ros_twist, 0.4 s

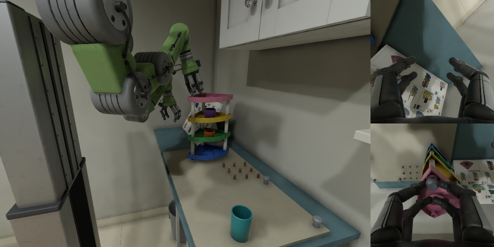R 427 238 367, 31 0 -95, 0 100 0, 22, tips 18 -19 146, 18 19 147, -18 7 143, -18 -7 143. L 357 527 168, 16 14 -98, -66 75 0, 66, tips 18 41 147, 18 -41 147, -18 -41 147, -18 41 147. Base. Camera 147 -586 478, 25 92 -29, 96 -26 0

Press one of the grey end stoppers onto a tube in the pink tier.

right_twist: {linear: {x: 0.002, y: 0.000, z: 0.000}, angular: {x: 0.00, y: 0.00, z: 0.00}}
right_gripper: {position: 0.029}
right_thumb: {thumb_x: 0.000, thumb_y: -0.016, thumb_z: 0.002}
right_index: {index_x: 0.000, index_y: 0.019, index_z: 0.003}
right_middle: {middle_x: 0.000, middle_y: 0.016, middle_z: 0.002}
right_ring: {ring_x: 0.000, ring_y: -0.016, ring_z: 0.002}
left_twist: {linear: {x: 0.000, y: 0.000, z: 0.000}, angular: {x: 0.00, y: 0.00, z: 0.00}}
left_gripper: {position: 0.066}
left_thumb: {thumb_x: 0.000, thumb_y: 0.000, thumb_z: 0.000}
left_index: {index_x: 0.000, index_y: 0.000, index_z: 0.000}
left_middle: {middle_x: 0.000, middle_y: 0.000, middle_z: 0.000}
left_ring: {ring_x: 0.000, ring_y: 0.000, ring_z: 0.000}
cmd_vel: {linear: {x: 0.000, y: 0.000}, angular: {z: 0.000}}
